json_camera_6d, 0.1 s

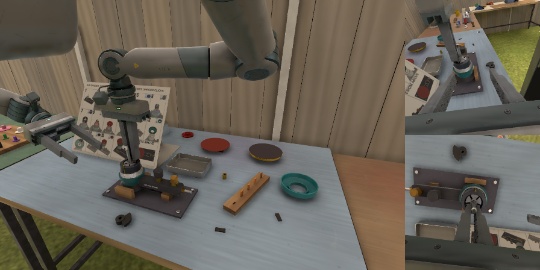R -207 58 639, 2 91 42, -92 -14 36, 8. L -344 48 632, 85 50 -16, -39 39 -84, 78. Base. Camera 431, -2 -91 -42
{"right": {"position": [-0.207, 0.058, 0.639], "rotation": [-0.384, 0.393, -0.835, -0.923, -0.141, 0.358], "gripper": 0.008}, "left": {"position": [-0.344, 0.048, 0.632], "rotation": [0.353, -0.775, -0.524, -0.387, 0.389, -0.836], "gripper": 0.078}, "base": [0.000, 0.000, 0.000]}

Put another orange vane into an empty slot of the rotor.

{"right": {"position": [-0.206, 0.053, 0.638], "rotation": [-0.384, 0.394, -0.835, -0.923, -0.142, 0.358], "gripper": 0.009}, "left": {"position": [-0.344, 0.048, 0.632], "rotation": [0.353, -0.775, -0.524, -0.387, 0.389, -0.836], "gripper": 0.078}, "base": [0.000, 0.000, 0.000]}
